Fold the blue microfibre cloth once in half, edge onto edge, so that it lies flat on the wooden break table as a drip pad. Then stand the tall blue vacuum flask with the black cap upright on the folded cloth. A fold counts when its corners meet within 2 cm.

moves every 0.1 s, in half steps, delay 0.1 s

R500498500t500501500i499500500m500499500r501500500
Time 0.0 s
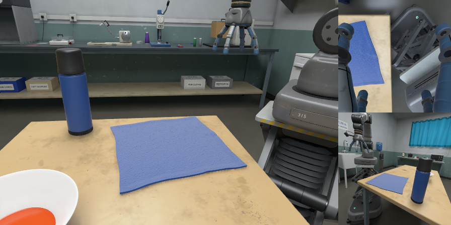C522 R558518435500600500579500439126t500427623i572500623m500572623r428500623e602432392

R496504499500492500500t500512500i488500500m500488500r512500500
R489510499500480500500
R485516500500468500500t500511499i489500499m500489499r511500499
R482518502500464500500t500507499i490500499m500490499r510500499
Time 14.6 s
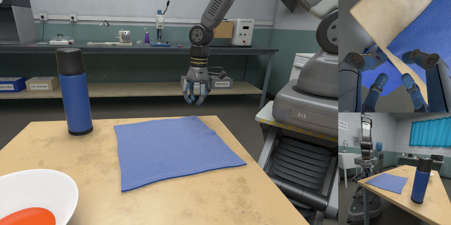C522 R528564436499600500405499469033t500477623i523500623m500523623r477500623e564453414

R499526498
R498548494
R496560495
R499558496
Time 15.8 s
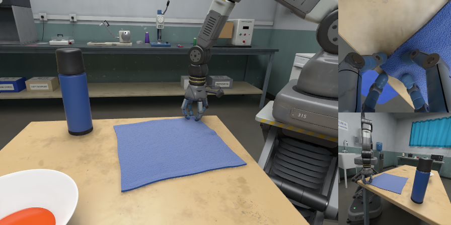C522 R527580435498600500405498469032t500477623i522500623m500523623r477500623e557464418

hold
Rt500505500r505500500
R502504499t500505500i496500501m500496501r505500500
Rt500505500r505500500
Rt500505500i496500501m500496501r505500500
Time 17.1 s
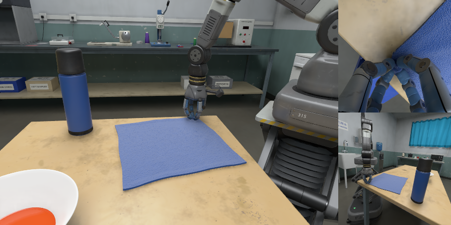C522 R527580435498600500405498469009t500491625i514500624m500514624r490500626e557464418

R502508499499500498500t500519488i477500487m500476486r526500482
Rt500528479i463500470m500463469r538500461
R503508497t500531472i458500458m500460459r541500447
Rr540500450
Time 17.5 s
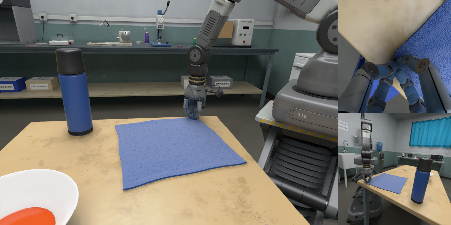C522 R527580435499600500405499469000t500496622i511500622m500508621r496500624e557464418

Rr539500451
Rm500463461
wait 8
R503494497
R503482497
R503464495
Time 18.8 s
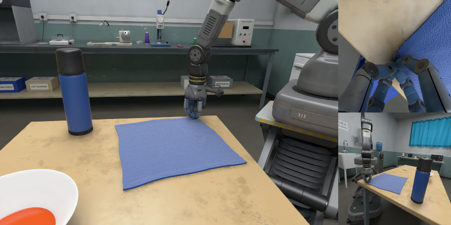C522 R527579435499600500405499469000t500497621i510500622m500507621r496500624e558463417

R504452492
R505450484
R508458479t500529474
R506476486
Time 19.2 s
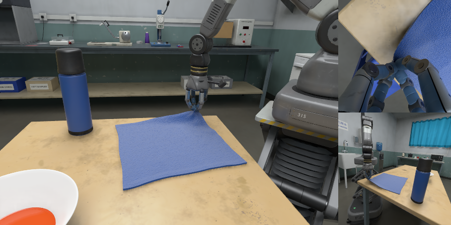C522 R529568431499600500405499469000t500497621i510500622m500507621r496500624e562455413

R503492495
hold
R500498500
R501494497
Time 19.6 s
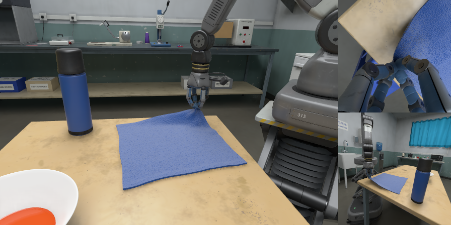C522 R529568431499600500405499469000t500497621i510500622m500507621r496500624e562455413

R508480485
R516464470
R523452447
R528448428
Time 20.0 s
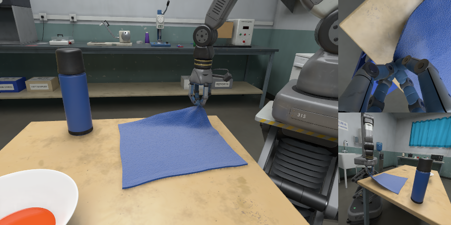C522 R532562424499600500405499469000t500497621i510500622m500507621r496500624e567448407

R531458417
R531470411
R530482409
R530492407
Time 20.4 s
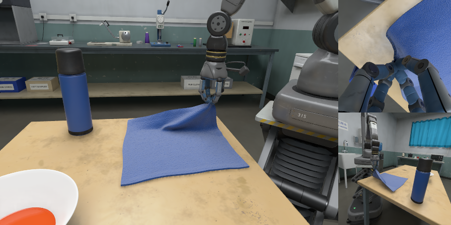C522 R538555405499600500405499469000t500497621i510500622m500507621r496500624e574440396

R532506408
R531522411
R530540415i461500460
R528552422
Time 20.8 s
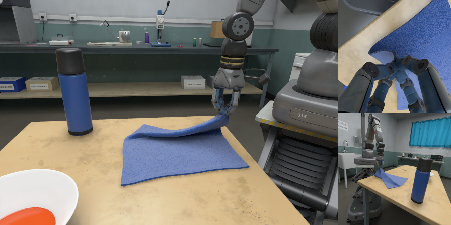C522 R545559386499600500405499469000t500497621i510500622m500507621r496500624e573440387

R523562434
R521566447
R517560461
R511546474
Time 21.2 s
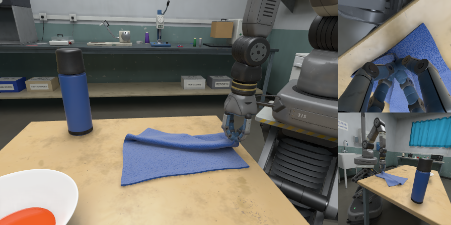C522 R550574374499600500405499470000t500497621i510500622m500507621r496500624e562449378

R505524488
hold
R500498500
hold
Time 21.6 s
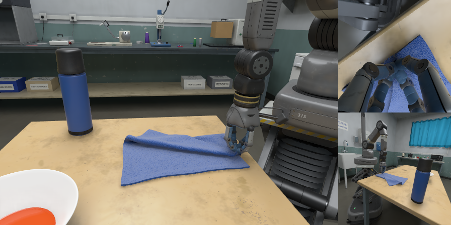C522 R550576373499600500405499470000t500497621i510500622m500507621r496500624e560452375

R502498499
R505502490
R509506482
R508504487
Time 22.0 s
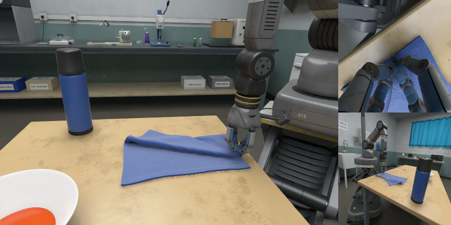C522 R551577370499600500405499469000t500498621i510500622m500507621r495500624e560452373

hold
hold
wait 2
Rt500527475r540500454
R501496502t500518484i469500473m500472474r531500468
